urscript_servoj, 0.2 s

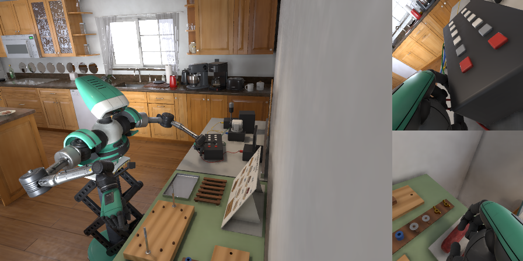R joints 81 87 -57 99 59 -81 82, 516 -536 274, 31 14 -94, 42 -91 0, 11, tips 17 28 106, 17 66 108, 6 44 74, -10 40 66, -22 40 59. L joints 74 58 -82 85 50 -113 132, 463 456 33, -12 11 -99, 33 -93 -15, 6, tips 17 -32 106, 20 -62 109, 6 -45 62, -10 -43 56, -22 -42 51. Torso joints 253. Base. Camera 972 -1087 899, -30 87 -38, 95 32 -3
servoj([1.4118, 1.5128, -1.0029, 1.7231, 1.0366, -1.4072, 1.4276]) # right
rq_move(225) # right
set_thumb([0.017, 0.028, 0.106]) # right
set_index([0.017, 0.066, 0.108]) # right
set_middle([0.006, 0.044, 0.074]) # right
set_ring([-0.010, 0.040, 0.066]) # right
set_little([-0.022, 0.040, 0.059]) # right
servoj([1.2873, 1.0110, -1.4296, 1.4835, 0.8709, -1.9787, 2.3114]) # left
rq_move(239) # left
set_thumb([0.017, -0.032, 0.106]) # left
set_index([0.020, -0.062, 0.109]) # left
set_middle([0.006, -0.045, 0.062]) # left
set_ring([-0.010, -0.043, 0.056]) # left
set_little([-0.022, -0.042, 0.051]) # left
set_torso([0.253])
set_base([0.000, 0.000, 0.0000])

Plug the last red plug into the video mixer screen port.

servoj([1.4115, 1.5141, -1.0031, 1.7227, 1.0377, -1.4057, 1.4269]) # right
set_thumb([0.018, 0.029, 0.106]) # right
set_index([0.017, 0.065, 0.108]) # right
set_little([-0.021, 0.040, 0.059]) # right
servoj([1.2812, 1.0264, -1.4233, 1.5172, 0.8748, -1.9872, 2.3259]) # left
rq_move(255) # left
set_thumb([0.020, -0.045, 0.099]) # left
set_index([0.021, -0.043, 0.098]) # left
set_middle([0.006, -0.045, 0.063]) # left
set_base([0.000, 0.000, -0.0007])
